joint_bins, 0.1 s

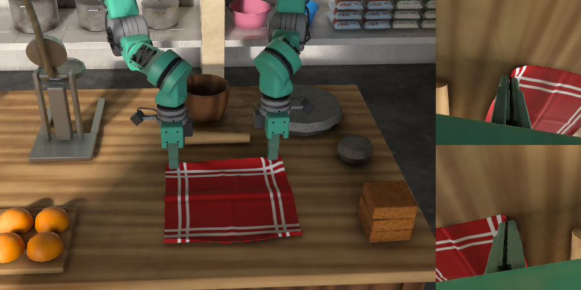R joints -19 -15 48 72 133 128 62, 443 -90 3, 7 0 -100, -100 -2 -7, 2. L joints -13 -18 51 75 130 132 55, 445 138 23, 6 0 -100, 100 2 6, 2. Torso joints 387. Base. Camera 1540 -42 807, -83 4 -56, 5 100 0

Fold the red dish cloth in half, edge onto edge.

128 129 130 127 126 132 125 0 128 128 128 128 128 128 128 0 128 128 128 128
